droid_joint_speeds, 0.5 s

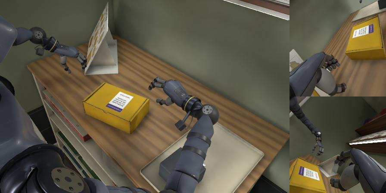R joints 43 17 -26 77 114 -72 -68, 556 1 1086, -3 79 -62, -2 62 79, 43, tips 15 18 124, 24 76 126, 6 76 126, -10 41 66, -21 39 59. L joints 86 99 -97 108 114 -39 -39, 447 435 1020, 14 -9 -99, -82 55 -16, 52, tips 15 -13 124, 21 -80 125, 4 -80 125, -12 -80 122, -28 -83 109. Torso joints 755. Base. Camera 64 -452 1653, 52 54 -66, 74 -67 3

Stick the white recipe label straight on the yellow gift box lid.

[0.00, 0.00, 0.00, 0.00, 0.00, 0.00, 0.00, 0.55, 0.000, 0.000, 0.000, 0.000, 0.000, 0.000, 0.000, 0.000, 0.000, 0.000, 0.000, 0.000, 0.000, 0.000, 0.000, -0.05, 0.05, -0.12, -0.32, 0.27, 0.13, -0.27, 0.35, 0.000, 0.006, 0.000, 0.000, -0.008, 0.000, 0.000, -0.008, 0.000, 0.000, -0.006, 0.000, 0.000, -0.007, 0.000, 0.000, 0.000, 0.000, 0.000]
